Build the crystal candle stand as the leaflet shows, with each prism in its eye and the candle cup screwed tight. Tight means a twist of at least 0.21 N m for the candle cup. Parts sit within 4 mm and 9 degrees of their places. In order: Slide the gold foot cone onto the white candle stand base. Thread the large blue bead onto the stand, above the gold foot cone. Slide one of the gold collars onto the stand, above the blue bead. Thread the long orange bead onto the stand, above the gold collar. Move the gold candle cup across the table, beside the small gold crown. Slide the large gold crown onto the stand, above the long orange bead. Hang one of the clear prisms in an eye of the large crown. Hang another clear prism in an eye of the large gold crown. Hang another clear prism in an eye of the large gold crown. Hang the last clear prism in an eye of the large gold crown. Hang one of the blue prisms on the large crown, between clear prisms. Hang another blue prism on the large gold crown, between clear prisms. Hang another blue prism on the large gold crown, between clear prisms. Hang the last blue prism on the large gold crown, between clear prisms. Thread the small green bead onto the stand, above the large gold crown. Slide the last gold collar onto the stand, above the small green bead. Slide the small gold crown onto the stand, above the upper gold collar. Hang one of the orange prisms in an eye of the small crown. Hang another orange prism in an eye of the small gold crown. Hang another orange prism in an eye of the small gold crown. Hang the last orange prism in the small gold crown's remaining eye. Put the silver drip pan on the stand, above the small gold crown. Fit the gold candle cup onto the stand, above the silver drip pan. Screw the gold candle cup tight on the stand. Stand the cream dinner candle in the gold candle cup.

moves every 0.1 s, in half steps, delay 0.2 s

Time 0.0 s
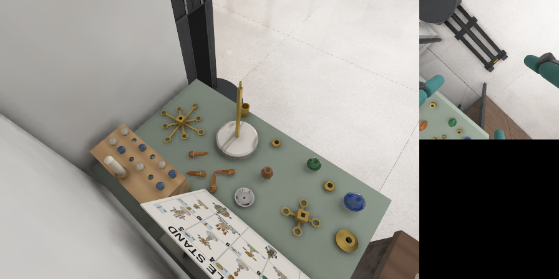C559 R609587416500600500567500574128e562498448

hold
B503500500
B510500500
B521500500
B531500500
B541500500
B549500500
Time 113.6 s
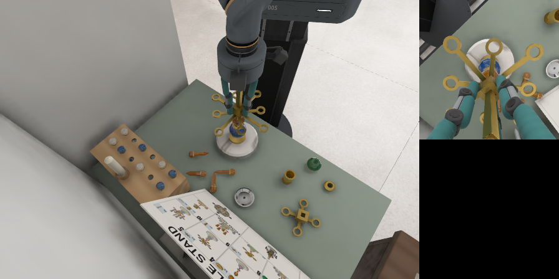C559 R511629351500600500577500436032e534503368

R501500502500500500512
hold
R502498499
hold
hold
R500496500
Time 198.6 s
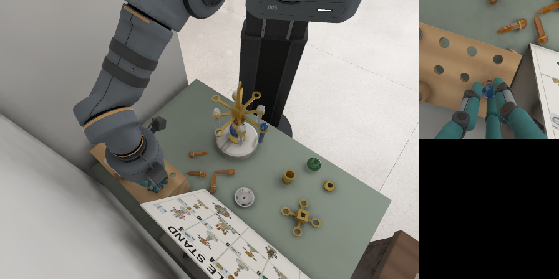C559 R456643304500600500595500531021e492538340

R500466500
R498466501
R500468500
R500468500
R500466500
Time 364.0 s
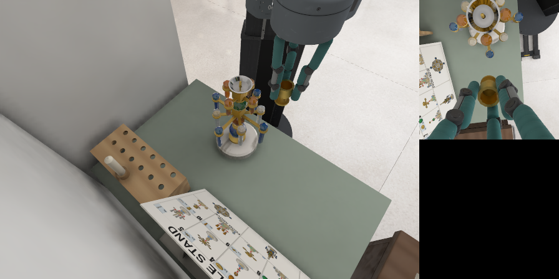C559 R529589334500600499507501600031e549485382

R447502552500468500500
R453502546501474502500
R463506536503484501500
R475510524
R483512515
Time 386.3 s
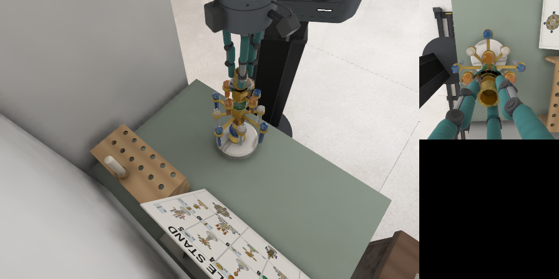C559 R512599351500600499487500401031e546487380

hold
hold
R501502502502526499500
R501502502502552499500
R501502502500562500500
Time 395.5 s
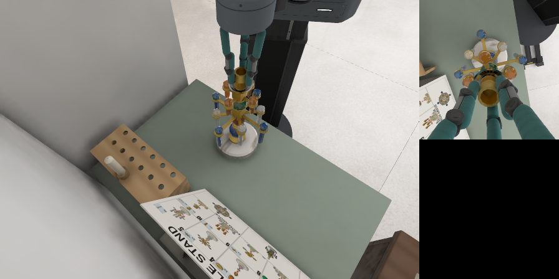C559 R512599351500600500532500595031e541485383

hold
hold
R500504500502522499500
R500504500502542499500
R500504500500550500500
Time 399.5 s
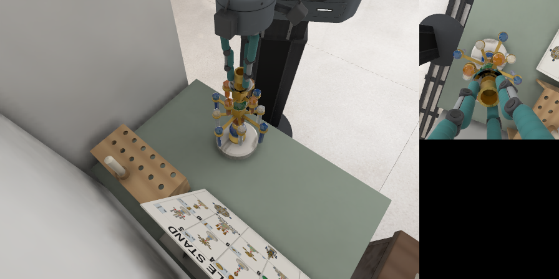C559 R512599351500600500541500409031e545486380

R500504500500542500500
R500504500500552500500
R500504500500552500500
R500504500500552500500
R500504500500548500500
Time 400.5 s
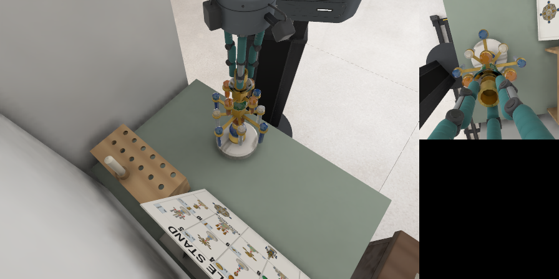C559 R512599351500600500484500401031e546487380

R500504500500542500500
R500504500500552500500
R500504500500552500500
R500504500500552500500
R500504500500548500500
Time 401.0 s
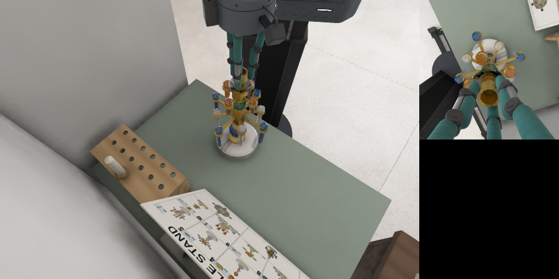C559 R512599351500600500456500410031e546487380

R500504500500532500500
hold
hold
R500504500501522502500
R500502500501542502500
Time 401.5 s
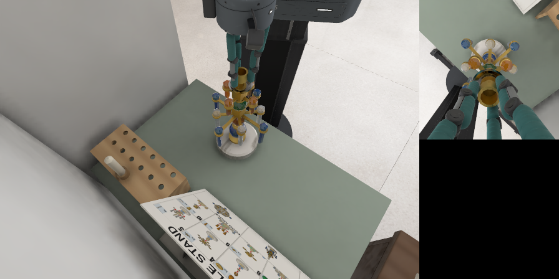C559 R512599351500600500433500426031e547487380

R499502498500550500500
R499502498500552500500
R499502498500552500500
R499500498500548500500
R500500500500532500500
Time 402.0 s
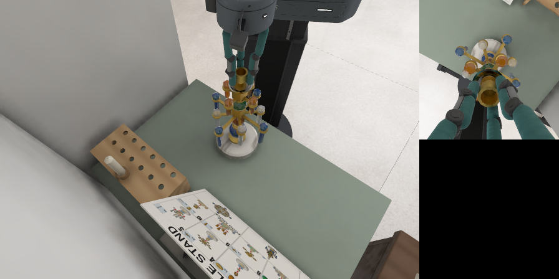C559 R512599351500600500410500457031e547487379

hold
hold
R500500500500520500500
R500500500500542500500
R500500500500552500500
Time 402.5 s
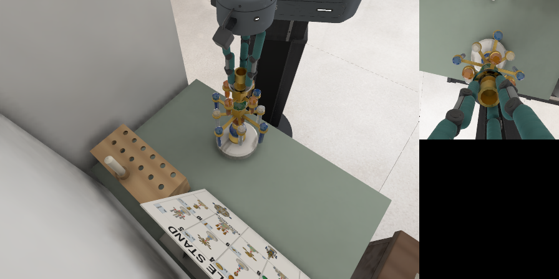C559 R512599351500600500403500476031e547487379

R500500500500552500500
R500500500500550500500
R500500500500546500500
R500500500500530500500
hold
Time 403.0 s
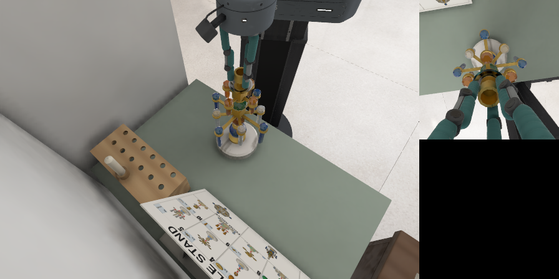C559 R512599351500600500403500522031e548488379

hold
R500500500500520500500
R500500500500542500500
R500500500500552500500
R500500500500552500500
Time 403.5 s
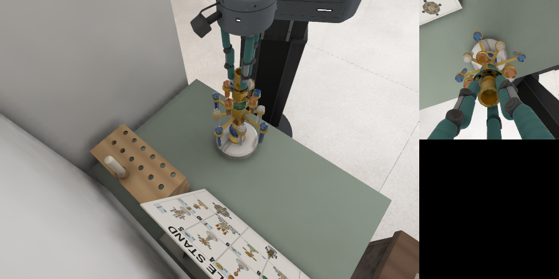C559 R512599351500600500409500541031e548488379

R500500500500550500500
R500500500500546500500
R500500500500530500500
hold
hold
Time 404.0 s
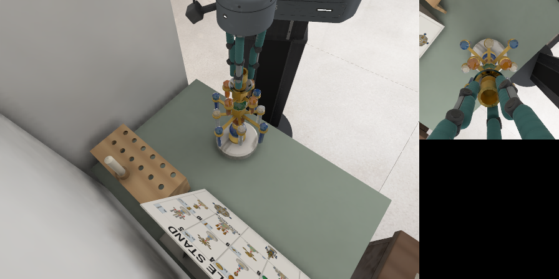C559 R512599351500600500436500576031e548488379

R500500500500500500514
hold
hold
hold
hold
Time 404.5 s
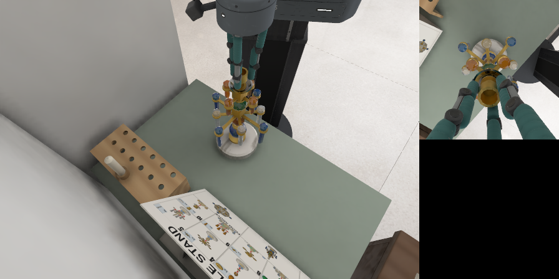C559 R512599351500600500437500578039e548488379

hold
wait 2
R500500500500498500500
R500500500500484500500
R500500500500464500500
R500500500500438500500
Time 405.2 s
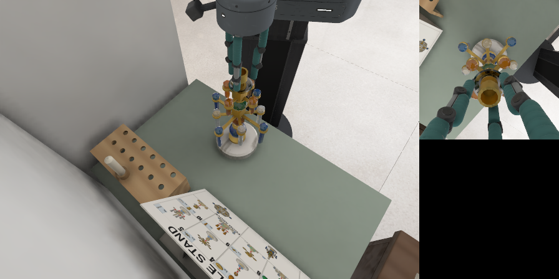C559 R512599351500600500434500575045e548488379

R500500500500416500500
R500500500500404500500
R500500500500402500500
R500500500500402500500
R500500500500402500500e502502499
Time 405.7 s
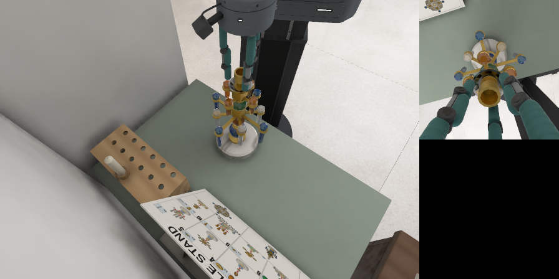C559 R512599351500600500400500509045e547488379

R500500500500404500500e502504499
R500498500500404500500
R498500501500402500500
R497500499502402499500
R500500500500404500500
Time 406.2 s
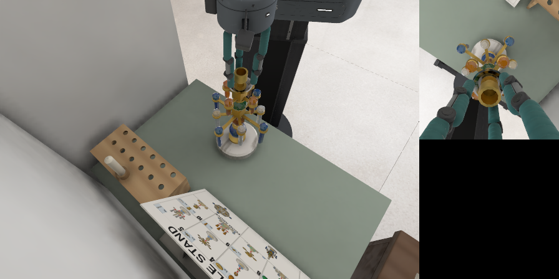C559 R512599351499600500432500427045e547487379

R503500501500404500500
R503500501500402500500
R500500500500402500500
R497500499501402497500
R497500499502404499500
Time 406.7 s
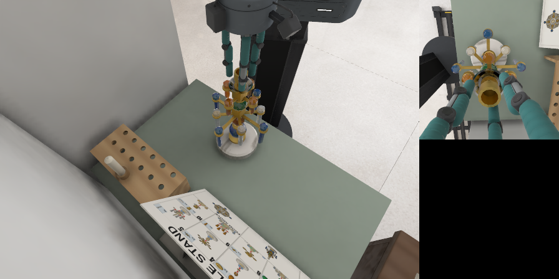C559 R512599351499600500516500401045e547487380

R500502500500404500500
R503500501500402500500
R500500500499402498500
R500500500499402498500
R500500500500404500500
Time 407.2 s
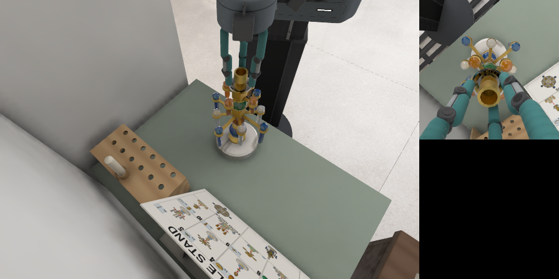C559 R512599351500600500588500453045e545486380

R500500500500404500500
R500500500500404500500e496500498
R500500500500402500500
R500500500500402500500
R500500500500402500500
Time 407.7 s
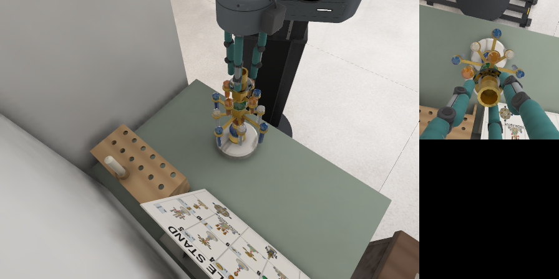C559 R512599351500600499592500540045e544486381

R498500501500402500500
R500500500500402500500
R500500500500404500500
R500500500500408500500
R500500500500428500500
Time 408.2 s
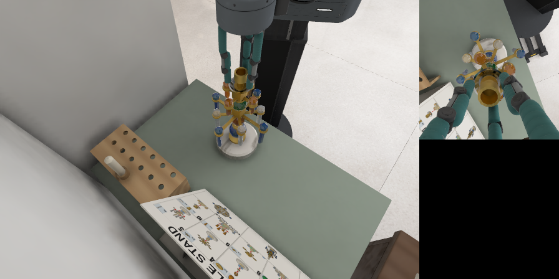C559 R512599351500600500524500597045e541485383

R500500500500452500500
R500500500500476500500
hold
hold
R500500500500500500484
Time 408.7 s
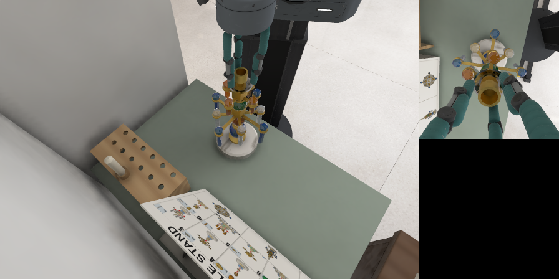C559 R512599350500600500484500599045e540485384

hold
hold
hold
hold
hold
hold
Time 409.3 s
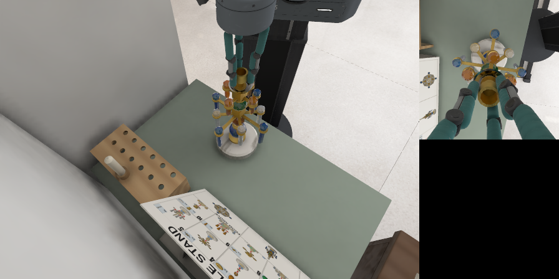C559 R512599351500600500484500599031e540485384

R500500500500500500497
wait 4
R500502500500520500500
R500502500500540500500
R500502500500546500500
R500504500500546500500
R500504500500548500500
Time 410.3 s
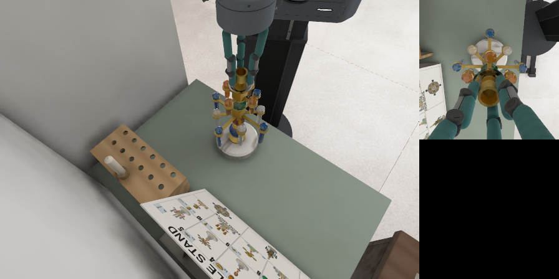C559 R512599351500600500507500600031e540485383

R500504500500546500500
R500504500500528500500
hold
hold
R500504500500520500500
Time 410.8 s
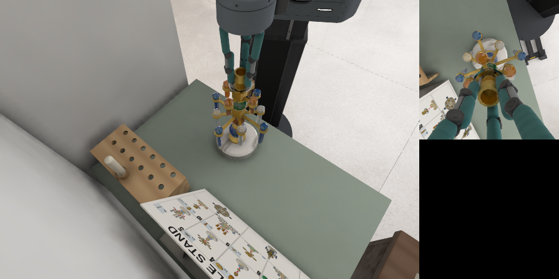C559 R512599351500600500536500593031e541485383

R500504500500540500500
R500504500500548500500
R500504500502548499500
R500504500502548499500
R500504500500544500500
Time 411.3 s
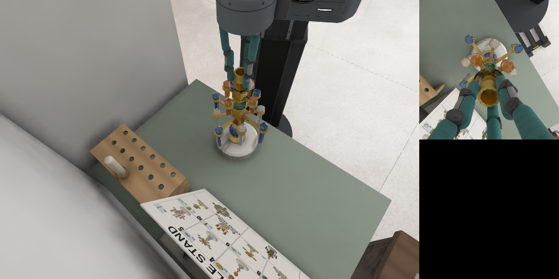C559 R512599351500600500563500578031e542485382

R500504500500528500500
hold
hold
R500504500500520500500
R500504500500538500500
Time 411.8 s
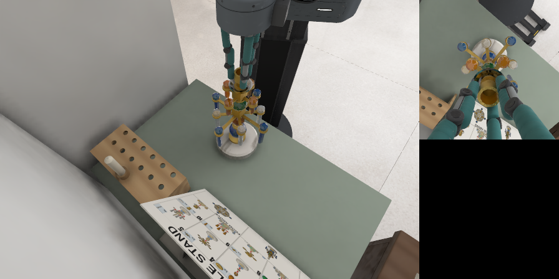C559 R512599351500600500578500563031e542485382

R500504500500546500500
R500504500500548500500
R500504500500548500500
R500504500500544500500
R500504500500528500500
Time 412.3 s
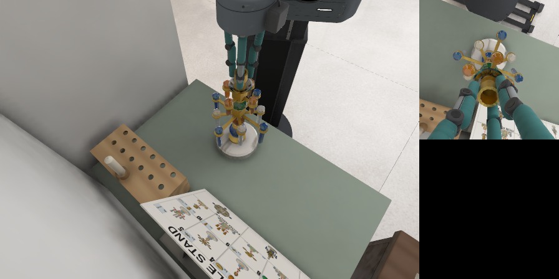C559 R512599351500600500596500528031e543486381

hold
hold
R500504500500520500500
R500504500500540500500
R500504500500548500500
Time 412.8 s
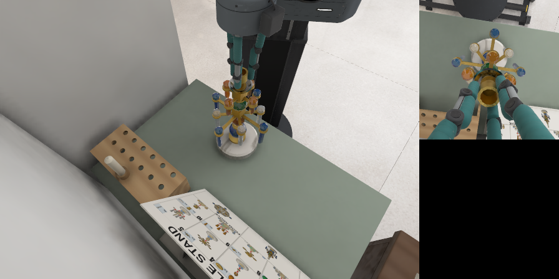C559 R512599351500600500599500511031e544486381

R500504500500548500500
R502504499500546500500
R502504499500544500500
R502504499500528500500
hold
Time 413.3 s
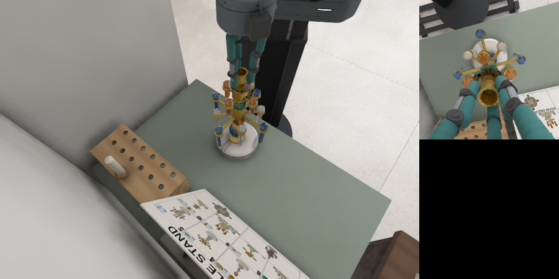C559 R512599351500600500595500469031e544486380

hold
R502504499499520498500
R502504499499540498500
R502504499500548500500
R502504499500548500500
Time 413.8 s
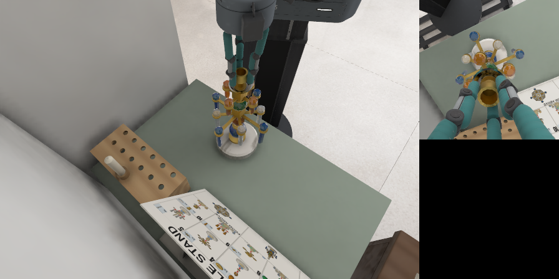C559 R512599351500600500588500452031e544486380

R502504499500548500500
R502504499500544500500
R502504499500528500500
hold
hold
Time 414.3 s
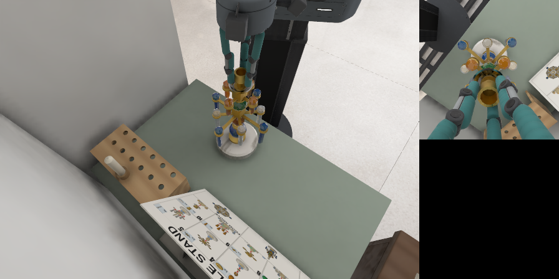C559 R512599351500600500564500423031e545486380

R502504499499520498500
R500504500499540498500
R500504500500548500500
R500504500500548500500
R500504500500548500500
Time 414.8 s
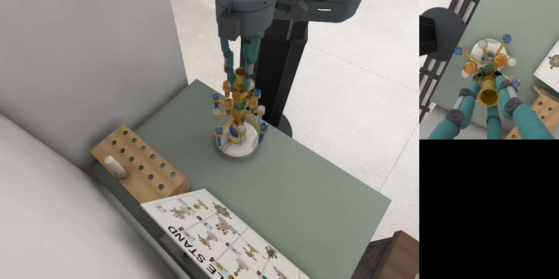C559 R512599351500600500544500410031e545486380

R500504500500544500500
R500504500500528500500
hold
hold
R500504500500520500500
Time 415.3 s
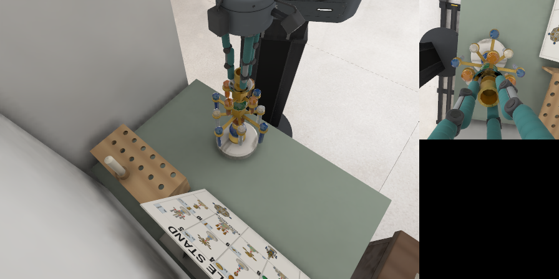C559 R512599351500600500516500401031e546487380

R500504500500540500500
R500504500500546500500
R500504500500548500500
R500504500500548500500
R500504500500544500500
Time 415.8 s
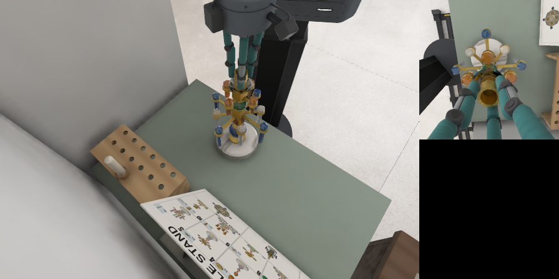C559 R512599351500600500484500401031e546487379

R500504500500528500500
hold
hold
R500504500500520500500
R500504500500540500500
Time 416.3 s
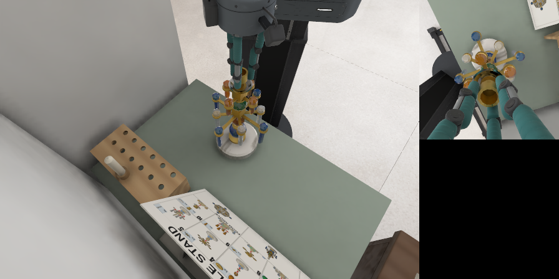C559 R512599351500600500464500407031e546487379

R500504500500546500500
R500504500500548500500
R500504500500548500500
R499504498500544500500
R499504498500528500500
